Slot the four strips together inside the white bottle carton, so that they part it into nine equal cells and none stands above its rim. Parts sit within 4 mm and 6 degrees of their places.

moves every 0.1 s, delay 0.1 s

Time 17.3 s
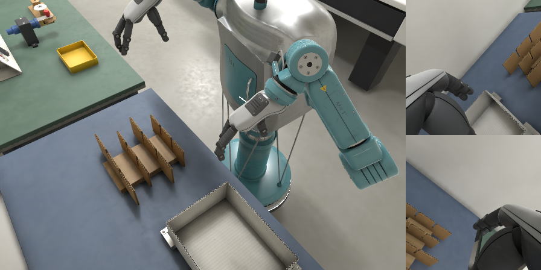C550 R462615423500600500412500453096t515488623i521606624m504606625e458596496 L522634355500600500588500547096t515512623i521394624m504394625e589637343

hold
B500505501
B500517505
B501533509
B501546512
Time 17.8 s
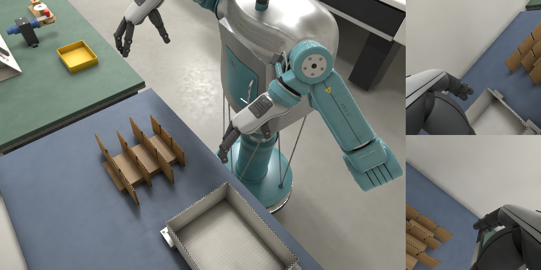C550 R466615416500600499412500452096t515488623i521606624m504606625e461596489 L527634349500600499588500548096t515512623i521394624m504394625e594637337

B501553514
B501552514
B501544511
B501531508
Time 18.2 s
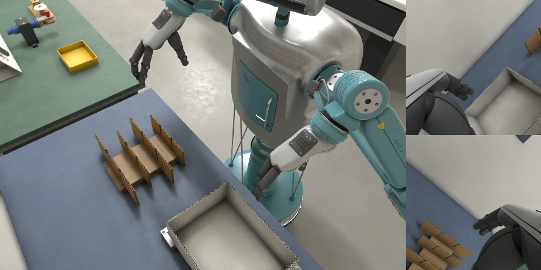C550 R480615391500600500414500448096t515488623i521606624m504606625e471596465 L543634327500600500586500552096t515512623i521394624m504394625e610637319

B500514504
hold
hold
hold
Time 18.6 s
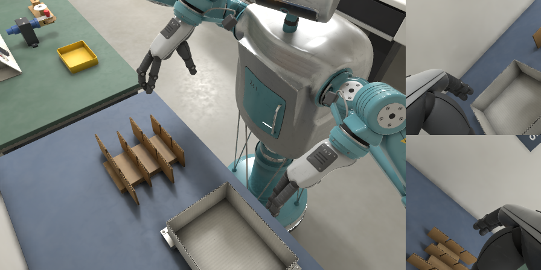C550 R481615388500600500415500448096t515488623i521606624m504606625e473596461 L545634324500600500585500552096t515512623i521394624m504394625e613637316

hold
hold
hold
R495505507t500501501i500499501m500498500e496499510 L492502504t500499500i500501500m500501500e493498499
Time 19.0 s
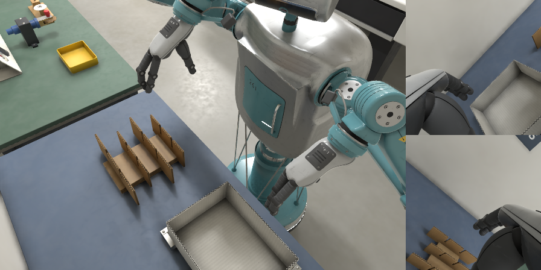C550 R481615388500600500415500448096t515488623i521606624m504606625e472596461 L545634324500600500585500552096t515512623i521394624m504394625e613637316

R490510515t500505501i500497501e491497523 L484504508t500495501i500503501m500502500e485498496
R481514526500499500500t500520504i500487503m500491500e487495538 L472507514500499500500t500499500i500501500e475496494
R475517535t500507501i500493501m500496500e486496549 L462510519t500492502i500506502m500502500e467494494
R470520539500498500500t500503500m500495500e484505552 L456511522t500481503i500514503m500506501e463491495
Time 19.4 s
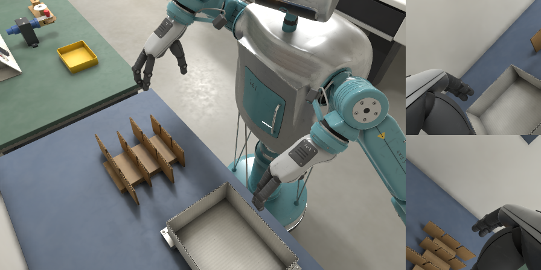C550 R475621398500600500415500447081t515501626i521595627m504600625e468594475 L534637329500600500585500553096t515508624i521397625m504396625e603635314

R468521540t500500499i500498499m500493500e483516550 L455512522500499500500t500493500i500506500m500505500e462489497
R468521541500498499500t500501499i500498499m500490500e484522548 L454515522m500504500e463487499
R469521542t500504499i500495499m500494500e488524549 L453517522500499501500t500503498i500497498m500506499e463488502
R469521542500499500500t500509500i500491500m500495500 L452515522500499501500t500499500i500503500e459491504
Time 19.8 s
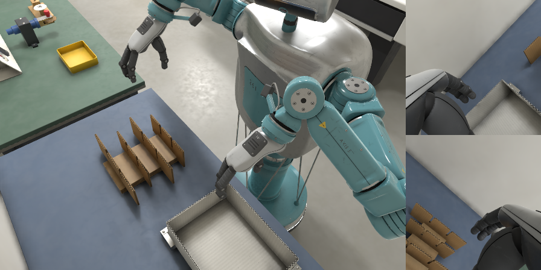C550 R462630415500600499417500445075t515501624i521593625m504591625e461602496 L515643339501600500584499554082t515500624i521404625m504402625e587630314

R469521542501499500500t500511500i500493500m500493500 L452514522500499501500t500495500i500505500m500506500e457491507
R470521541501498500500t500511500i500491500m500489500 L451514522500499501500t500494500i500505500m500506500e456493510
R471521540t500509500i500493500m500488500 L452514521500499501500i500504500m500505500
R471521541500498500500t500508500i500490500m500490500 L452514522500499501500t500495500i500505500m500505500
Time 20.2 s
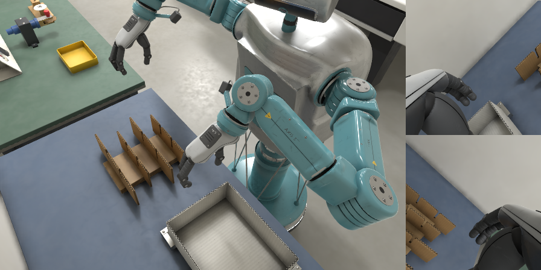C550 R449639432500600500418500443052t515514625i521582625m504580625e461613516 L495648348500600500583500556069t515494624i521410625m504410625e568627318

R470520541t500504500 L453514523t500495500i500507500m500505500
R470520541500499500500t500507500i500494500m500495500 L453514524500499501500t500495500i500504500m500505500
R473519537500499500500t500505500i500495500m500495500 L454514524t500496500i500505500m500507500
R480516528i500495500m500495500 L454514522500499501500t500496500i500505500m500505500
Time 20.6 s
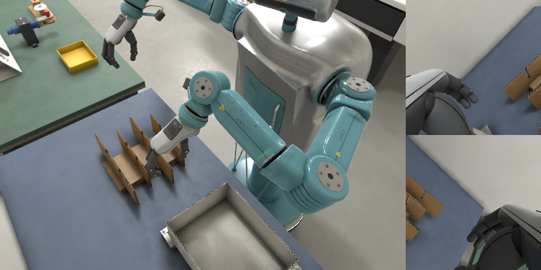C550 R438646447500600500419500441038t515520625i521574625m504573625e465621529 L478653356500600500582500557059t515489624i521416625m504415625e554629325

R487511518t500504500i500495500m500495500 L454514520t500494500i500507500m500506500e465500528
R493506508i500498500m500499500 L453513520500499500500t500496500m500505500
Rt501515497i500491498m500495499 L453512521t500494500i500505500m500507500
R500500500t500502500i500498500m500499500 L453513522501499501500t500491500i500505500
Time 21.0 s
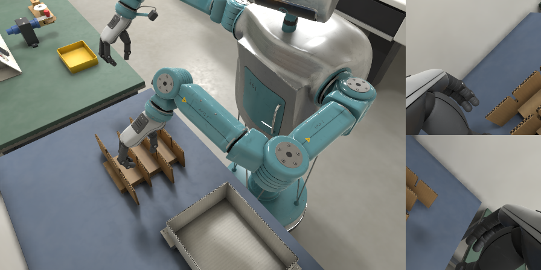C550 R433650454500600500419500441025t516528624i521567625m504568625e469625536 L456659367501600499581500558045t516483624i521424626m504424625e535629341

Rt500510498i500493499m500496499 L454516521t500494500i500505500m500505500
R501500500500499500500t499495501i500503501m500501500 L459520518500499501500i500506500m500505500
R500500500 L466524515t500497500i500505500m500505500e482503534
L477523511m500501500e489500524
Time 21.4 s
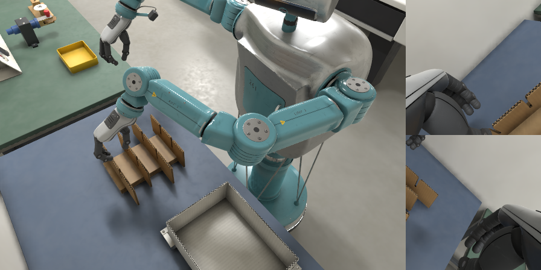C550 R433650454500600500420500440022t515529624i521566625m504566625e469625536 L439667374501600499580500559032t516477624i521431626m504430625e524630357

L486518507t500487497i500508498m500503499
L493511503t499499500i500501500m500501500
Lt500495499i500504499m500502500
Lt500504501i500497501m500500501
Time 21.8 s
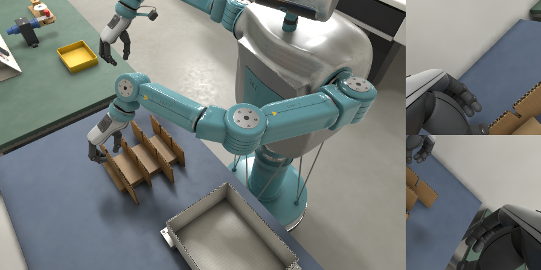C550 R433650454500600500420500440025t515527624i521567625m504567625e469625536 L435672376500600499581500559023t515471624i521435625m504432625e522631362

Lt500503501
hold
L500504500t500501500i501500500m500501500
L501511500i500501500
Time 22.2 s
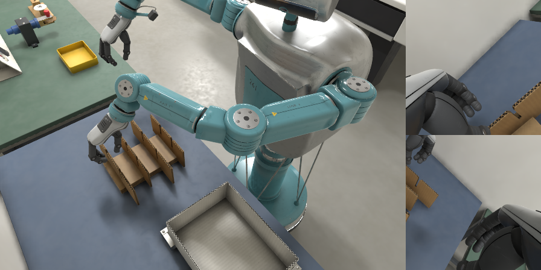C550 R433650454500600500420500440025t515527624i521567625m504567625e469625536 L435672376500600500581500559026t515473624i521433626m504432626e523631362

L501519500t500498500
L501526501t500494499i499504499m500502499
L501527501t500499500i500501500m500501500
L501521501t500498500i500503500m500502500
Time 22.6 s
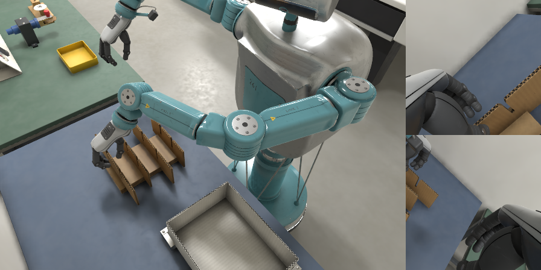C550 R433650454500600500420500440025t515527624i521567625m504567625e469625536 L436682377500600500581500559020t515470624i521436625m504434625e523637361

L501513500t500500501i500501500
Lt500499500
Lt500494499i500504499m500502499
Lt500501500i500499500m500501500
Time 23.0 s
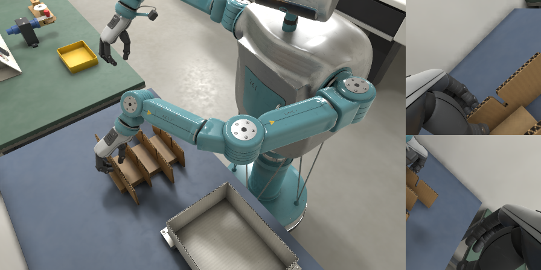C550 R433650454500600500420500440025t515527624i521567625m504567625e469625536 L436685377500600500581500559017t515468624i521438625m505436625e523639361

Lt500497500i500503500m500504500
Lt500498501i500503501
Lt500496500m500504500
Lt500496500i500505500m500504500
